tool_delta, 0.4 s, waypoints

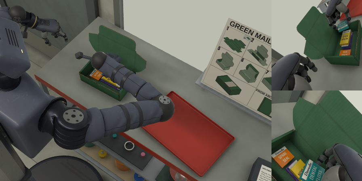R -114 1246 953, -1 100 -1, 31 1 95, 26, tips 15 18 124, 15 73 125, 6 45 62, -10 42 56, -22 42 51. L -353 1200 1084, 16 99 3, -97 17 -16, 41, tips 15 -9 125, 15 -85 125, 6 -44 74, -10 -40 66, -21 -39 59. Base. Camera 1370, 0 83 56, 100 -1 0

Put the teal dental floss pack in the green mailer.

R581546508500500528485t501515497i501487497m500500500r500500500l500500500 L500500500500500500501t500500500i500500500m500500500r499500500l500500500
